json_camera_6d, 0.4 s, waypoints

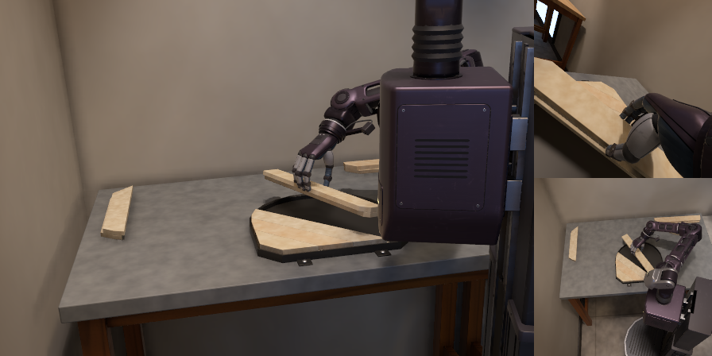R 111 16 1309, -3 99 16, -80 7 -60, 43, tips 13 11 105, 17 67 105, 3 67 106, -11 67 102, -23 63 92. Base. Camera 527, -5 -95 -32
{"arm": {"position": [0.111, 0.016, 1.309], "rotation": [0.605, 0.141, -0.784, -0.796, 0.073, -0.601], "gripper": 0.043, "thumb": [0.013, 0.011, 0.105], "index": [0.017, 0.067, 0.105], "middle": [0.003, 0.067, 0.106], "ring": [-0.011, 0.067, 0.102], "little": [-0.023, 0.063, 0.092]}, "base": [0.000, 0.000, 0.000]}

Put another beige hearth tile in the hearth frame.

{"arm": {"position": [0.125, 0.026, 1.279], "rotation": [0.770, 0.106, -0.629, -0.637, 0.086, -0.766], "gripper": 0.028, "thumb": [0.015, 0.048, 0.092], "index": [0.017, 0.046, 0.101], "middle": [0.003, 0.055, 0.103], "ring": [-0.010, 0.062, 0.101], "little": [-0.023, 0.063, 0.092]}, "base": [0.000, 0.000, 0.000]}
